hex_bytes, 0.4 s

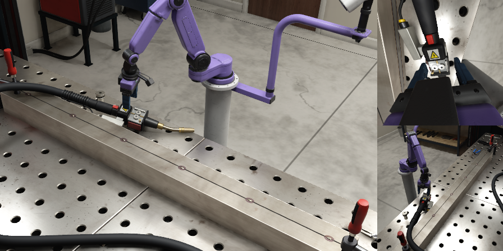R -216 1057 1661, -7 99 14, 27 -11 96, 68. Camera 1186, 1 58 82, 100 -2 0

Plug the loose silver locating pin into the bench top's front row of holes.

BBCA1D8938A276A7EC677
